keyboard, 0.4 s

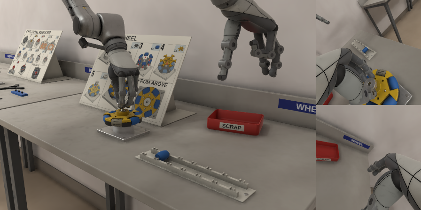R 176 98 613, 0 100 0, 91 0 40, 104, tips 9 -10 133, 26 112 135, 7 113 135, -11 43 71. L -102 222 843, 0 100 0, -51 0 86, 21, tips 15 -31 134, 27 -68 135, 7 -70 135, -12 -47 60. Camera 1114, 0 26 96, 100 0 0

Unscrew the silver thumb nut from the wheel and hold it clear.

L> f1 s1 x14 thumb -2 10 6 index 1 -4 2 middle 1 -5 2
